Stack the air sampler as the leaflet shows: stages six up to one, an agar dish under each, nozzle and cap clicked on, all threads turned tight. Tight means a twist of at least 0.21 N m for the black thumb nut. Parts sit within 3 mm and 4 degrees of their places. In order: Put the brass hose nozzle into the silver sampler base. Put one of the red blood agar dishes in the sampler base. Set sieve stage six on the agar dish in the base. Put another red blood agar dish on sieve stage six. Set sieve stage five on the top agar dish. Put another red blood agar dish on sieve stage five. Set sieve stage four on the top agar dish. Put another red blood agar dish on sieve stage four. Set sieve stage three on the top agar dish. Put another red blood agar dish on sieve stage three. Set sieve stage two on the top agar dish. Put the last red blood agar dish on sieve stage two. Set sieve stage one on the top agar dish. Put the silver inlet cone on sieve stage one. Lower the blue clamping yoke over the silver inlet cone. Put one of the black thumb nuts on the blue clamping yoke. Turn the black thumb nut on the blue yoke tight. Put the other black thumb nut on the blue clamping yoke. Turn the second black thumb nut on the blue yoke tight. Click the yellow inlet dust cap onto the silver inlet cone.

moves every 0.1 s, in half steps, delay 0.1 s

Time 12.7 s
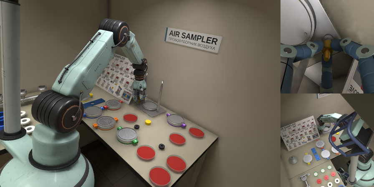C525 R510632503508600505406506534014t500485646i513507646m487507645e473520435

R500512500
R500512500
hold
hold
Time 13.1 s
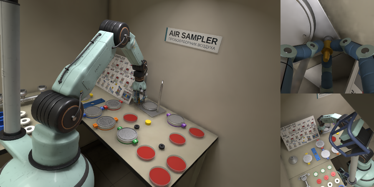C525 R510634503508600505406506534013t500485646i513507645m487507645e474521436

hold
R500514500t500519489i477488484m523487484
R500520500t500530479i465481469m535480469
R500526500500500500500t500532476i463480465m537479464
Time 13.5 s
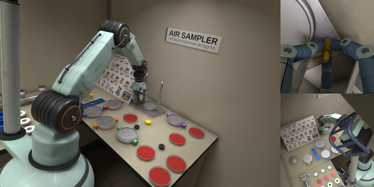C525 R510634503508600505406506534013t500486645i512507644m487506645e474521436

R500526500m537479463
R500530500i464479465m538479463
R500534500
R500532500i464479466m538479464
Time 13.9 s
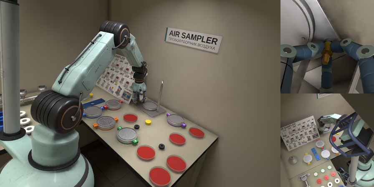C525 R510636503509599506406506534011t500487644i511507643m487506644e474522436

hold
hold
R499516502
R499508502
R500502500
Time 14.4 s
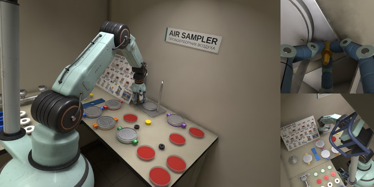C525 R510637503509599506406506534011t500487644i511507643m487507644e474523437

R500496500
hold
hold
hold
hold
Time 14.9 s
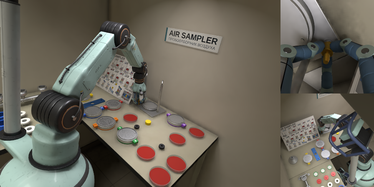C525 R510637503508600505406506534011t500487644i512507644m487507644e474522436

R499498502
R499496502
Ri463479464
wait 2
Rt500517491i478488485m522488485
Rt500501500i499500500m501500500
Rt500498500i501501500m499501500
Rt500496500i503502500m497502500
Rt500497499m497501499
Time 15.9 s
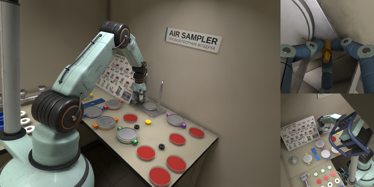C525 R510636503508600505406506534017t500484645i514508645m485508645e474522436

hold
Ri501501499
Rt500499500i501501500m499501501
Rt500497501i503502501m498502501
Rt500496502i504502502m497503502
Rt500496502i504502502
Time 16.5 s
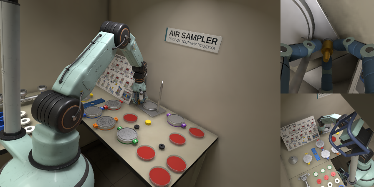C525 R510636503508600505406506534023t500481645i517509645m482509645e474522436

Rt500497501
hold
R498494499i501501500m499501500
R499480497
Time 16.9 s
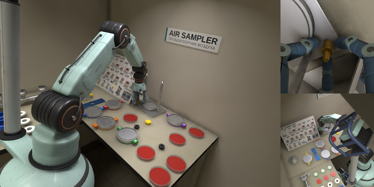C525 R510636503508600505406506534030t500477646i520511646m480511646e474522436

R499460491500504500500t500488500i511506500m489506500
R494444479499510502500t500476500i521512500m479512500
R489430463501518504500t500467500i529517500m471517500
R485418447501526504500m475514499
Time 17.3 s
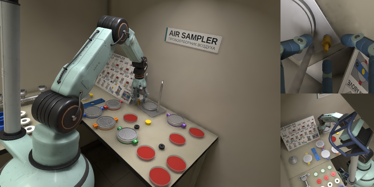C525 R509626500508600505408505539061t500460647i533519647m467519647e472517433

R482412438499530504500t500486500m485509499
R480412437498530506500m494503500
R480412437498530506500m499501500
R482414438498532506500
